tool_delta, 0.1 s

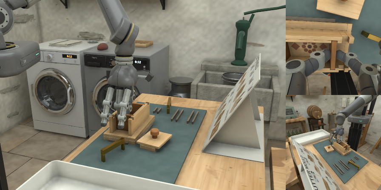R -68 404 987, -2 100 -7, -34 -8 -94, 7, tips 0 -17 175, 30 99 175, 0 14 178, -30 99 175. Base. Camera 502, 0 32 95, 100 1 0

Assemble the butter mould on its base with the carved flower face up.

R500500501500500500506t500496500i500500500m500503500r500500500 B500500500
